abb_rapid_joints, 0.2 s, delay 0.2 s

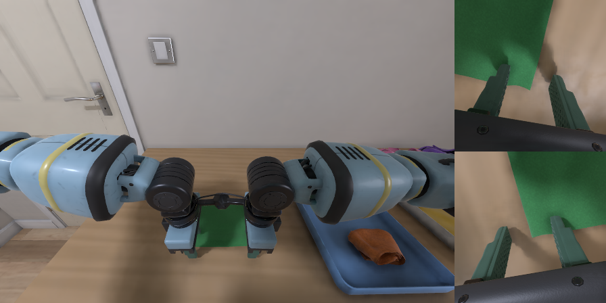R joints 133 27 -97 115 90 -81 -1, 451 -59 784, 6 5 -100, 100 0 6, 46. L joints 144 28 -109 117 96 -70 -4, 452 83 782, 6 -5 -100, -100 1 -6, 46. Torso joints 253. Base. Head 0 32. Camera 250 0 1175, 85 0 -53, 0 -100 0
T_ROB_R: MoveAbsJ [132.8,26.6,-96.7,115.2,90.5,-81.2,-1.4], vmax, fine, tool0;
T_ROB_R: g_MoveTo 46.0;
T_ROB_L: MoveAbsJ [143.8,28.4,-109.4,117.4,95.8,-70.4,-4.4], vmax, fine, tool0;
T_ROB_L: g_MoveTo 45.6;
Set_torso [253.3];
Set_base [0.0,0.0,0.0];
Set_head [0.0,32.1];

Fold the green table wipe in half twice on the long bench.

T_ROB_R: MoveAbsJ [131.5,26.6,-97.7,115.2,88.6,-80.0,-1.4], vmax, fine, tool0;
T_ROB_L: MoveAbsJ [142.4,28.3,-110.3,117.4,93.9,-69.3,-4.0], vmax, fine, tool0;
Set_torso [256.6];
Set_base [0.0,0.1,0.0];
